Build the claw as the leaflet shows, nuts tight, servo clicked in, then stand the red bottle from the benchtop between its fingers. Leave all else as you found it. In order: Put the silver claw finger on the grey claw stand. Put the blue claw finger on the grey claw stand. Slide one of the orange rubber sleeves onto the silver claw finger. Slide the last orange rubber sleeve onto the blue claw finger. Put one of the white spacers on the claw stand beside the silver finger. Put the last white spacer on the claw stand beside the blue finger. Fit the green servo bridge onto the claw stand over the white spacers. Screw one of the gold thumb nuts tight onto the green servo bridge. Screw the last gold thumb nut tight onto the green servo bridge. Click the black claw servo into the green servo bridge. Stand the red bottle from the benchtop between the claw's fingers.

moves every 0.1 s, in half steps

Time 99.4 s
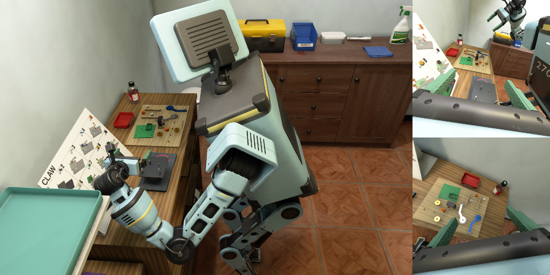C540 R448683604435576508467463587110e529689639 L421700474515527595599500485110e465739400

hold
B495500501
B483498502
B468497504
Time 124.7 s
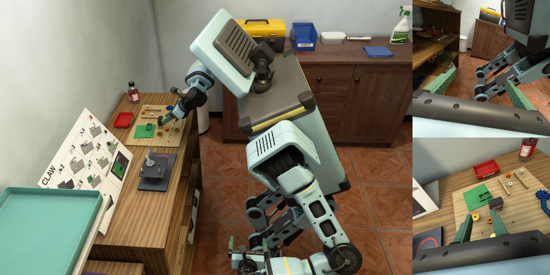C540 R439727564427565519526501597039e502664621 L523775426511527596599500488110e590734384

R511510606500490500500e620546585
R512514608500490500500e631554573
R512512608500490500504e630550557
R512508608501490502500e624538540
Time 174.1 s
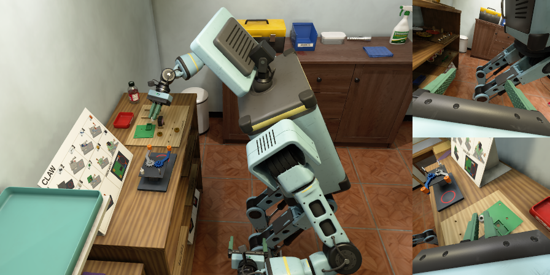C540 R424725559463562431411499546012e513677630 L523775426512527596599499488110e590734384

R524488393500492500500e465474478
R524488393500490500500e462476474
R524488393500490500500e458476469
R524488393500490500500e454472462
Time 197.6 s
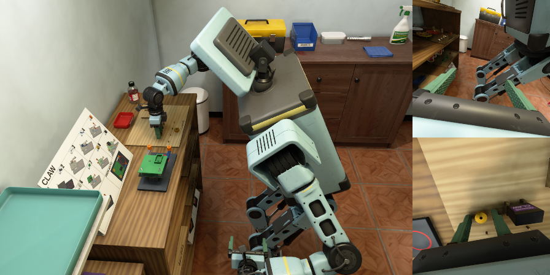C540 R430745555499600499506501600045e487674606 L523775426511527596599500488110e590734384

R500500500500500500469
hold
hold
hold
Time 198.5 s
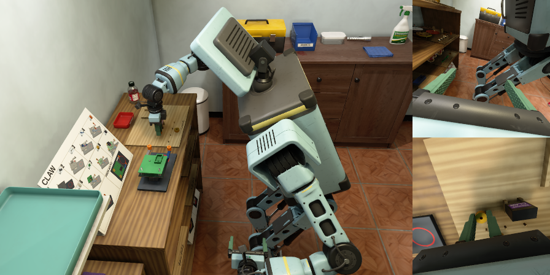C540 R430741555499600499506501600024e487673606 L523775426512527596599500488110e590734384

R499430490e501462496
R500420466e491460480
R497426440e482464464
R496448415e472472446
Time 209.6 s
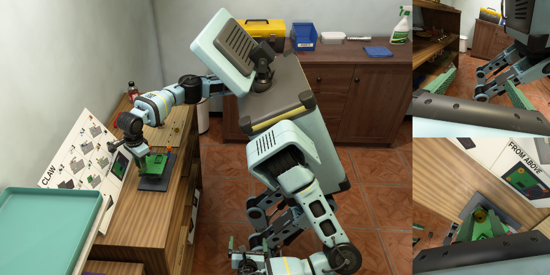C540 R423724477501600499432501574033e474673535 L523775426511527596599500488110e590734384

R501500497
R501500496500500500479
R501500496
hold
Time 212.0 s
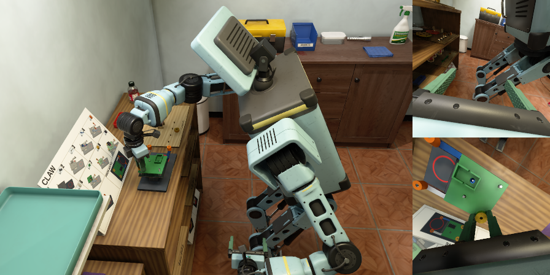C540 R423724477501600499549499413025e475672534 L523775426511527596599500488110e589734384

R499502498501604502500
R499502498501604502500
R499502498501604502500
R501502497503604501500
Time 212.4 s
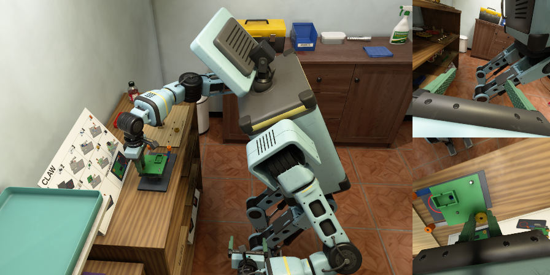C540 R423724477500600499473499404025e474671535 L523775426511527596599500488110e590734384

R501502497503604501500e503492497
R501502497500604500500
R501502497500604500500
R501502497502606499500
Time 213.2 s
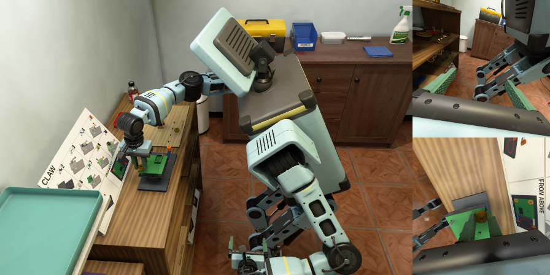C540 R423724477501600499404501527025e475669534 L523775426511527596599500488110e590734384

R501502497500560500500
R501502497500522500500
hold
hold
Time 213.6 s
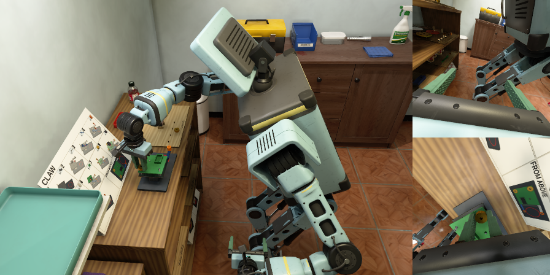C540 R423724477501600499410501544025e475670534 L523775426511527596599500488110e590734384

R501502497500498500514
R500502500500492500508
R499500503500456500500e501494504
R499498503500416500500
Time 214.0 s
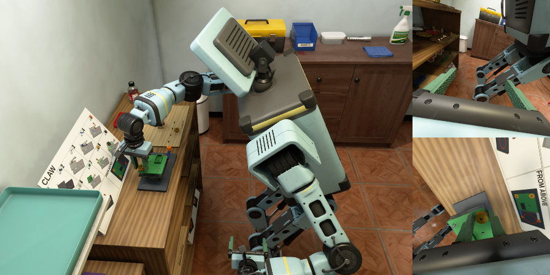C540 R424725477501600499405501532033e475669534 L523775426511527596599500488110e590734384

R498500501500398500500
R500502500499396498500
R500500500499396498500
R500498500497396499500e498500501
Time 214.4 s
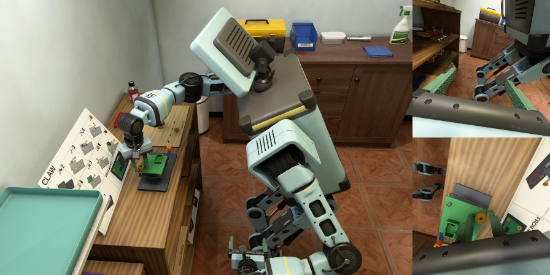C540 R423725477501600499415500447033e475671534 L523775426512527596599500488110e590734384

R500500500497394499500
R501500502500394500500
R500500500500396500500e500500500
R500500500499396498500
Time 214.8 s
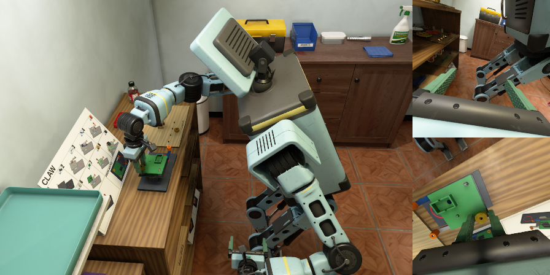C540 R423725477500600499477499403033e474671535 L523775426512527596599500488110e590734384

R500500500499396498500
R500500500500396500500
R500502500498394501500e498496501
R500500500499394498500
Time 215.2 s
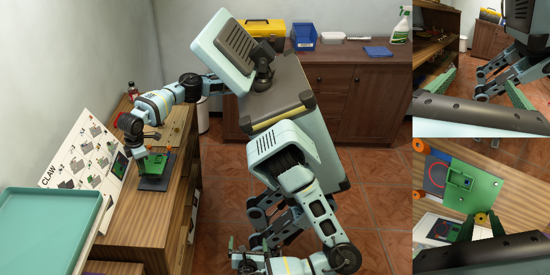C540 R423724477500600499554499416033e474671535 L523775426511527596599500488110e590734384

R500498500499396498500
R502502499499396498500
R500500500498396501500
R500500500500394500500
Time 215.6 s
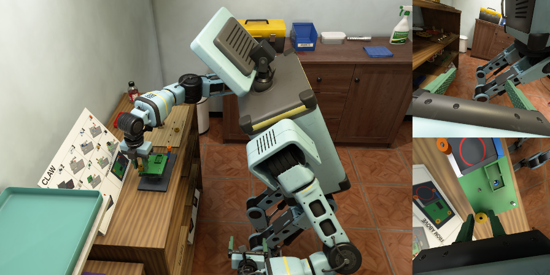C540 R423725477500600499598499478033e474672535 L523775426511527596599500488110e590734384

R500500500500394500500e499496498
R499500498499396498500
R500500500499396498500
R500500500500396500500
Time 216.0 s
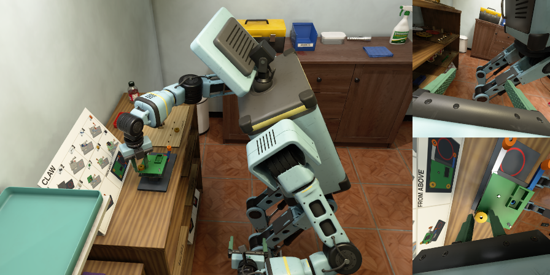C540 R424725477501600500584500554033e475673534 L523775426511527596599500488110e590734384

R499500503498396501500
R500500500497394499500e499498503
R500500500499394498500
R499500498500396500500
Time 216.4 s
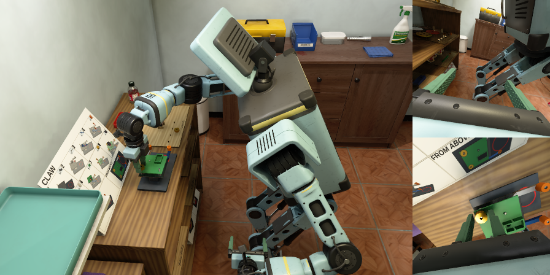C540 R423724477501600499521500598033e474673535 L523775426512527596599500488110e590734384

R499502498500396500500
R500500500499396498500e502498499
R500500500499396498500
R500498500498402501500
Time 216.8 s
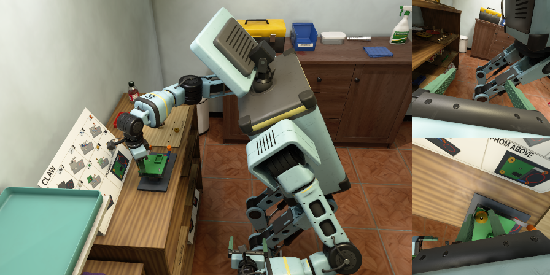C540 R423725477501600500446501584033e474673534 L523775426512527596599500488110e590734384

R500500500498438501500
hold
hold
R500500500500500500500
hold
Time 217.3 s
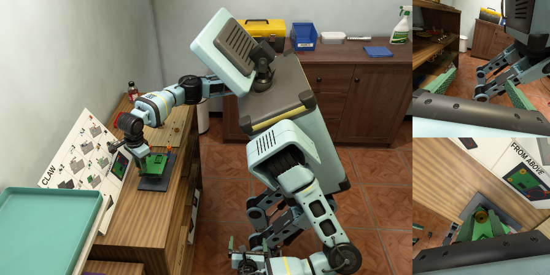C540 R423725477500600499431501573033e474674535 L523775426512527596599500488110e590734384

R500500500500500500479
hold
hold
hold
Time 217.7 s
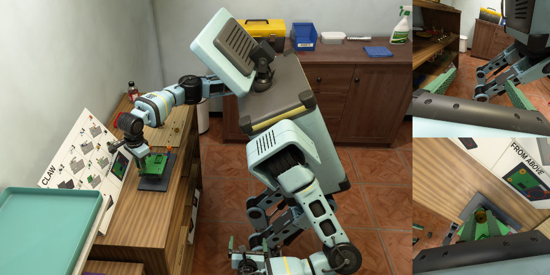C540 R423725477500600499431501573023e474674535 L523775426512527596599500488110e590734384

R500500500500508500500
R500500500500544500500
R500500500500582500500e499492498
R500500500502600499500
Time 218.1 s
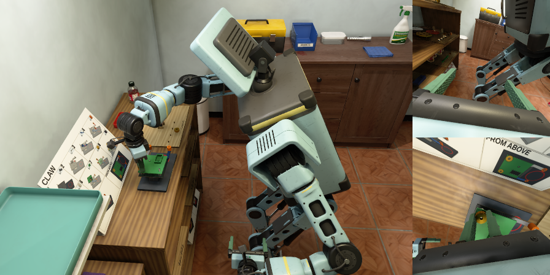C540 R423725477500600499458501591023e474673535 L523775426512527596599500488110e590734384

R500500500502604499500
R500500500503606501500
R500500500503606501500
R500500500503604501500e501494497
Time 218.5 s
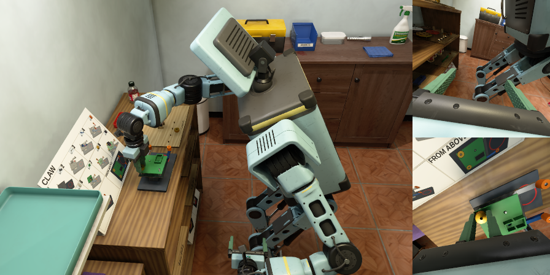C540 R423725477501600499544501590023e474674535 L523775426511527596599500488110e590734384

R500500500503604501500
R500500500503604501500
R500500500503604501500e502494499
R500500500502606499500
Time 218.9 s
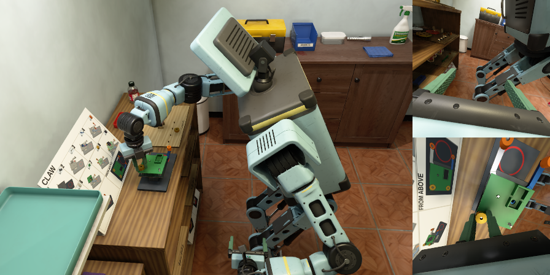C540 R423725477500600499591500542023e474672535 L523775426512527596599499488110e590734384

R500500500502606499500
R499500498502604499500
R499500498502604499500e503498495
R499502498503604501500
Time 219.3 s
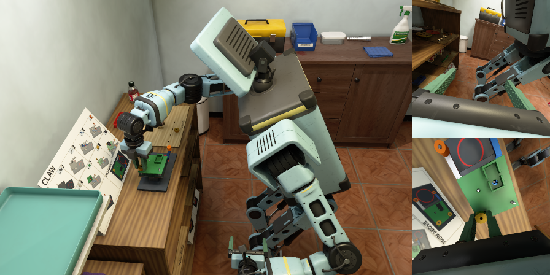C540 R423725477501600499590499456023e474672535 L523775426512527596599500488110e590734384

R500502500503604501500
R500502500501606502500e498492501
R499502498501606502500
R499502498503604501500
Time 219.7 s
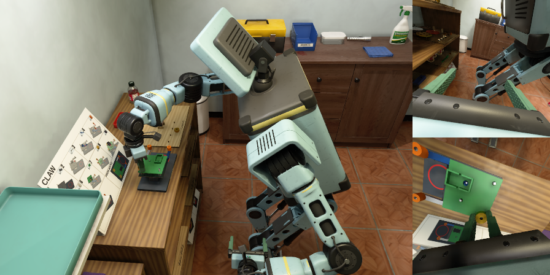C540 R424725477501600499532499405023e474671535 L523775426511527596599500488110e590734384

R500502500503604501500
R500502500503604501500e499496498
R500502500503604501500
R500502500503604501500
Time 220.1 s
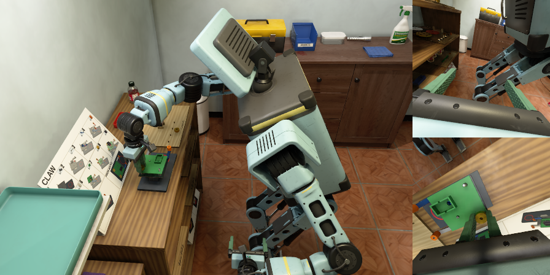C540 R424725477501600499456499410023e474671535 L523775426511527596599500488110e590734384

R500502500503606501500e501494497
R500502500503606501500
R500502500503604501500
R500502500503604501500
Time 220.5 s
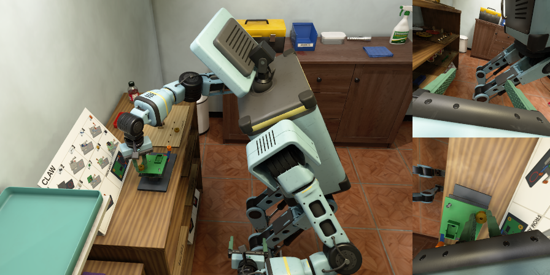C540 R423725477500600499405500468023e474670535 L523775426512527596599500488110e590734384

R500502500502604499500e503494495
R500502500502604499500
R501502502503598501500
R501502502502562499500
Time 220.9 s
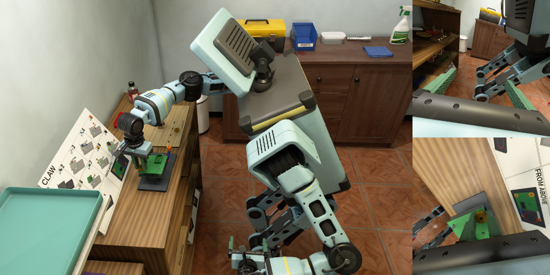C540 R423725477500600499406501534023e475670535 L523775426512527596599500488110e590734384

R501502502502522499500
hold
hold
R500502500502500499515
R500502500502500499510
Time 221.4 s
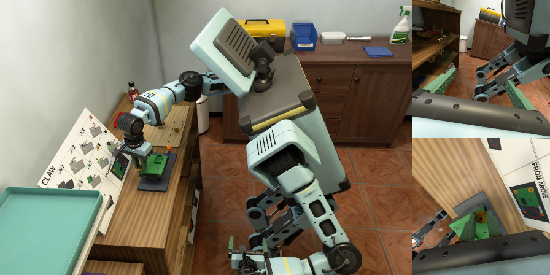C540 R423725477500600499410501543027e475670535 L523775426511527596599500488110e590734384

hold
hold
R501498502500476500500
R500498500498434501500
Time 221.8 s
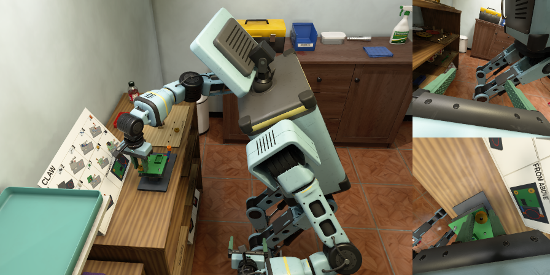C540 R423725477501600500407501537033e475670534 L523775426511527596599500488110e590734384

R500500500497406499500e499500503
R500500500499396498500
R500500500500396500500
R500500500500396500500
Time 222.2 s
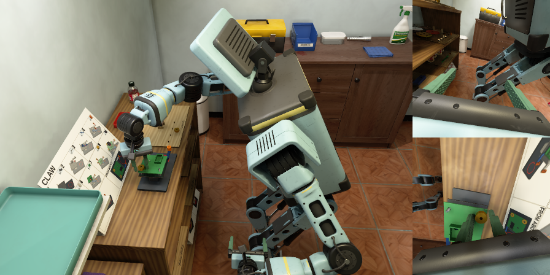C540 R423725477500600499407500464033e475671535 L523775426511527596599500488110e590734384

R500500500499396498500e502500499
R500500500499396498500
R500500500499396498500
R500500500499396498500
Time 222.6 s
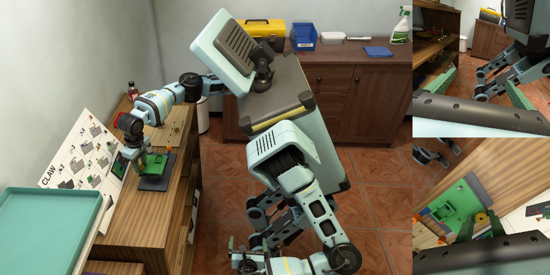C540 R423725477500600500451500413033e474671535 L523775426511527596599500488110e590734384

R500500500497394499500e501496502
R500500500498394501500
R500500500500396500500
R502502499499396498500
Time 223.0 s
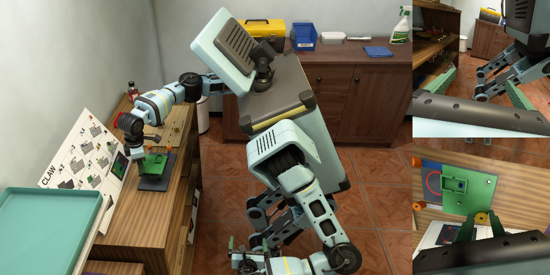C540 R423725477500600499536499407033e474672535 L523775426512527596599499488110e590734384

R499500498499396498500
R498500501500396500500e499500496
R500500500500396500500
R500498500499396498500
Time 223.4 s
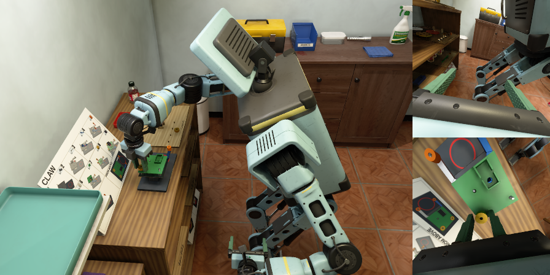C540 R423725477500600500592500460033e474672535 L523775426512527596599500488110e590734384

R500500500499394498500
R500502500498394501500e497500503
R500500500498396501500
R500500500499396498500
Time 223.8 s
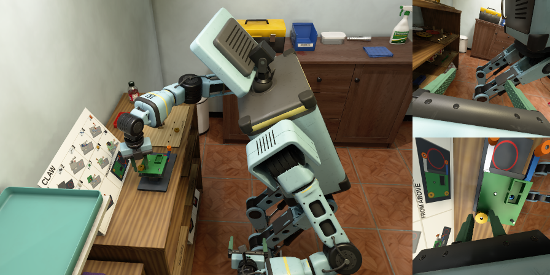C540 R423725477500600499593500537033e474673535 L523775426511527596599500488110e590734384

R500500500499396498500e501498497
R500500500500396500500
R500500500500396500500
R502502499499396498500
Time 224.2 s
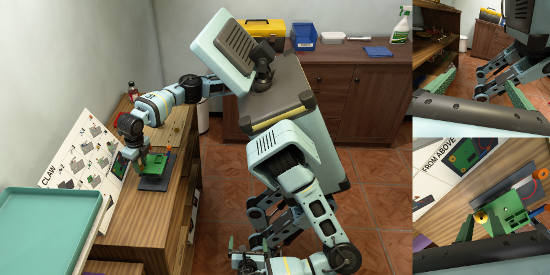C540 R423725477500600500540500592033e474673535 L523775426512527596599500488110e590734384

R500500500497396499500
R498500501497396499500e501494502
R500500500500394500500
R499498498500394500500
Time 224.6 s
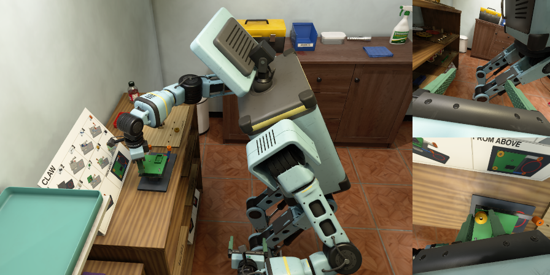C540 R423725477500600499463501593033e474673535 L523775426511527596599500488110e590734384

R502502499499420498500
R500500500498462501500
hold
hold
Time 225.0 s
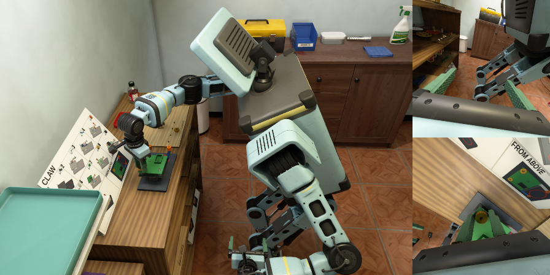C540 R423725477500600499432501573033e474674535 L523775426511527596599500488110e590734384

hold
R499500503
R499500503502500499479
R499500503
R499500503500500500500
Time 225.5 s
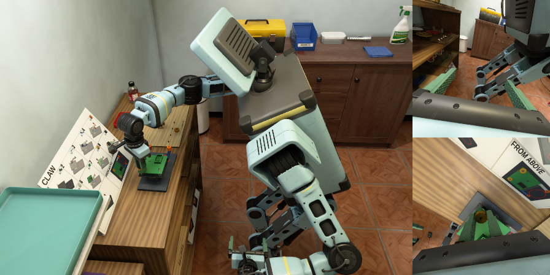C540 R423725477501600500432501573025e474674535 L523775426511527596599500488110e590734384

hold
R499500503500508500500
R499500503500544500500
R499500503500582500500
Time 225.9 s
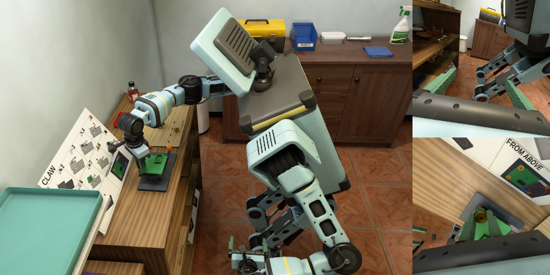C540 R423725477501600499442501582025e474674535 L523775426511527596599500488110e590734384

R499500503501602502500e498492501
R499500503503606501500
R499500503503606501500
R499500503503606501500
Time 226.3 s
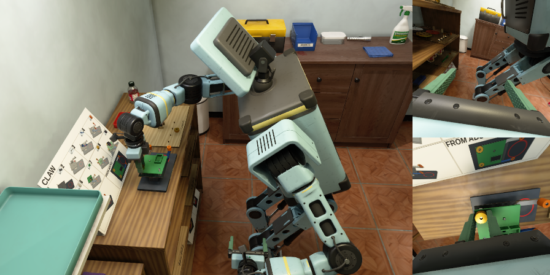C540 R423725477501600499515501599025e474673535 L523775426512527596599500488110e590734384

R499500503503606501500e500496500
R499500503503606501500
R499500503503604501500
R499500503502604499500e501496497
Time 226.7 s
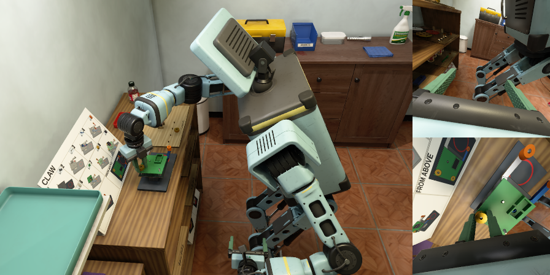C540 R423725477500600499581501559025e474673536 L523775426511527596599500488110e590734384

R499500503502606499500
R499500503502606499500
R499500503502604499500e501498496
R499500503502604499500
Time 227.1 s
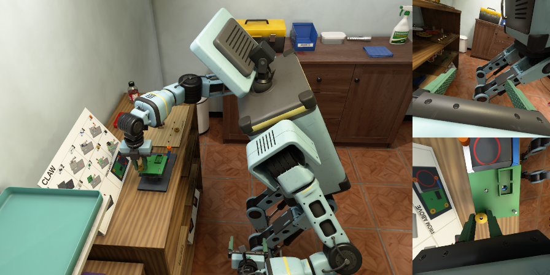C540 R423725477500600499599499484025e474673536 L523775426511527596599500488110e590734384

R499500503502606499500
R499502503503606501500e501494497
R499502503503604501500
R499502503503604501500
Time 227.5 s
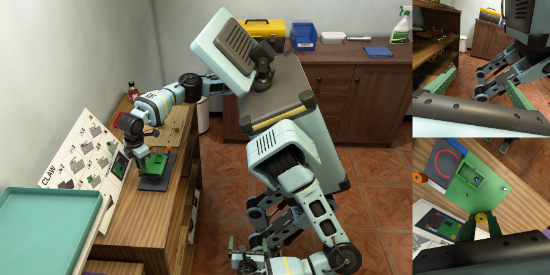C540 R423725477500600499558499419025e474672535 L523775426511527596599500488110e590734384

R499502503503604501500
R499502503503606501500e502492499
R499502503503606501500
R499502503503604501500
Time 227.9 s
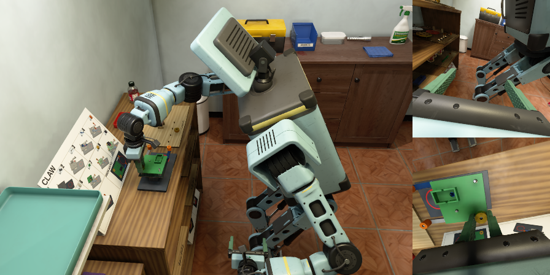C540 R423725477500600499483499401025e474671535 L523775426511527596599500488110e590734384

R499502503502604499500
R499502503502604499500e501494497
R499502503503606501500
R499502503503606501500
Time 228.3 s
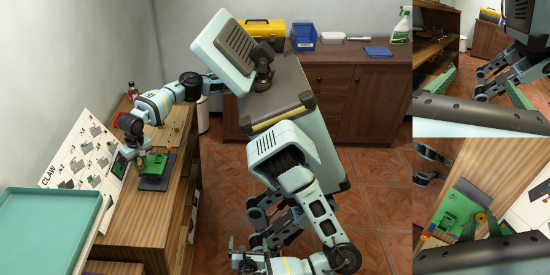C540 R423725477500600498418499442025e474671535 L524775426512527596599500488110e590734384

R499502503502604499500
R499502503502604499500e503492497
R499502503502604499500
R499502503502598499500
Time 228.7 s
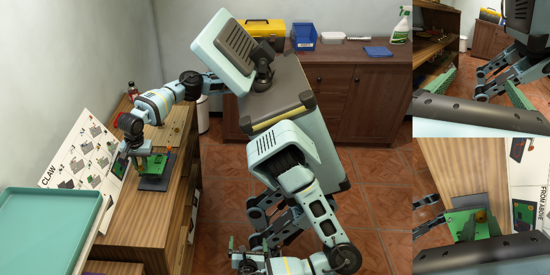C540 R423725477500600498401501517025e475670535 L523775426511527596599500488110e590734384

R499502503502562499500
R499502503502522499500
hold
hold
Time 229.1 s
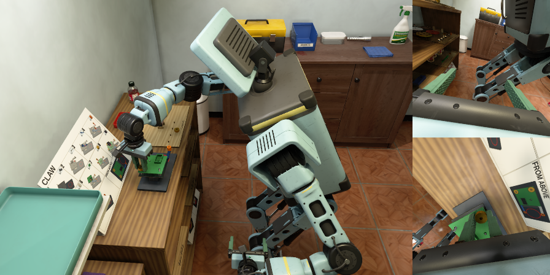C540 R423725477501600499410501543025e475670535 L523775426511527596599500488110e590734384

R499502503502500499514
R501502502502500499508
hold
R501500497
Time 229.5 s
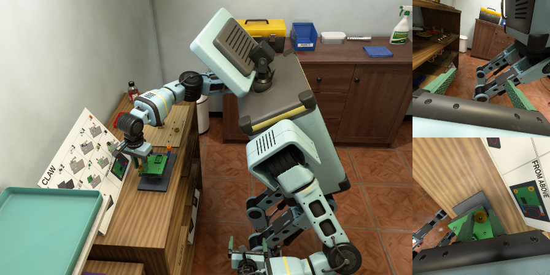C540 R423725477501600500410501544033e475670535 L523775426512527596599500488110e590734384

R499500498500476500500
R500500500498434501500
R500500500498406501500
R500500500499396498500e501502497
